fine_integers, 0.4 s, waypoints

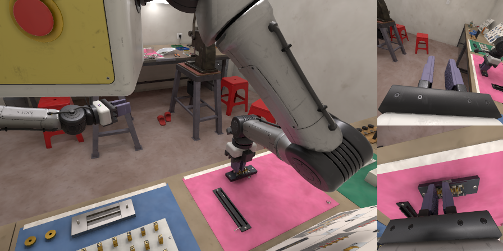R 234 -447 35, 0 0 -100, 32 -95 0, 12. L 371 -43 221, 56 -83 0, -83 -56 0, 24. Base. Camera -339 -189 554, 86 -11 -51, -10 -99 3
23361,-44740,3526,30991,5121,28,1217,37140,-4287,22095,16271,-8724,16297,2354,0,0,0

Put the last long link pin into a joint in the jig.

22066,-44263,4948,30531,7464,-76,1217,37137,-4303,22098,16270,-8722,16297,2354,1,1,3
